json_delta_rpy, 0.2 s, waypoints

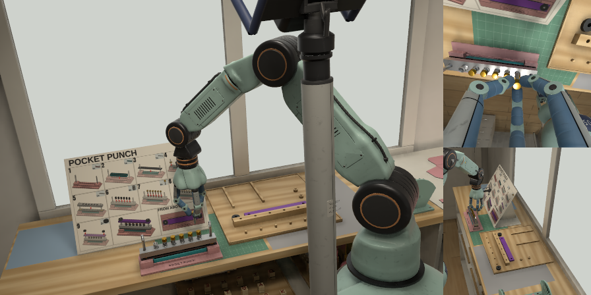R 438 283 137, 0 -1 -100, -55 -84 1, 9, tips 0 -13 147, 11 6 147, -11 6 147. Base. Camera -601 646 787, 84 -38 -38, -44 -90 -7

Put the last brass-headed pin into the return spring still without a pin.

{"arm": {"position": {"x": 1.0, "y": 54.0, "z": 5.4}, "rotation": {"roll": 0.5, "pitch": -0.1, "yaw": -0.3}, "grip": 0.00, "thumb": {"thumb_x": 0.0, "thumb_y": 6.8, "thumb_z": -3.0}, "index": {"index_x": -8.6, "index_y": -5.2, "index_z": -4.7}, "middle": {"middle_x": 8.2, "middle_y": -4.5, "middle_z": -4.3}}, "base": {"forward": -0.1, "left": 0.1, "turn_left": 0.0}}
